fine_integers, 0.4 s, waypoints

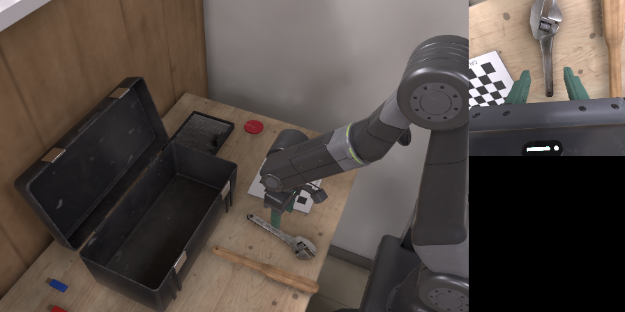R -8 -371 988, 0 0 -100, 98 -19 0, 50. Camera 620 -196 1866, -62 -30 -72, -43 90 -1
-836,-37131,98798,-24208,-20013,-97,5000

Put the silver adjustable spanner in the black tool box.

-803,-37192,98345,-24449,-19679,17,5000
